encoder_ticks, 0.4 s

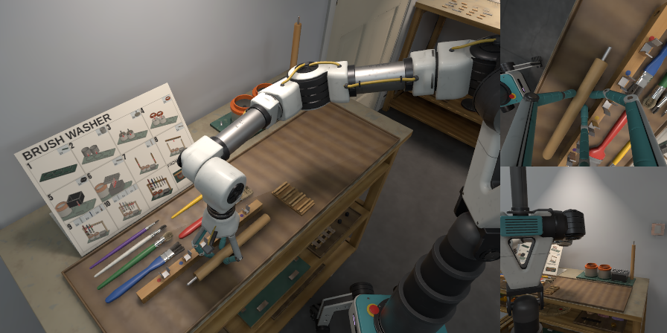R joints 75 16 -82 68 -111 88 -84, 607 6 22, 6 -6 -100, 71 -69 8, 28, tips 0 -23 199, 15 11 198, -16 11 198. Torso joints 379. Base. Camera 532 499 851, 0 -70 -72, -100 -2 2
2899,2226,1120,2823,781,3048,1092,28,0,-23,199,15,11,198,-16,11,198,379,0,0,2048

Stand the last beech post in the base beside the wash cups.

2899,2226,1121,2823,781,3048,1092,32,0,-22,199,20,10,199,-20,10,199,379,0,0,2048
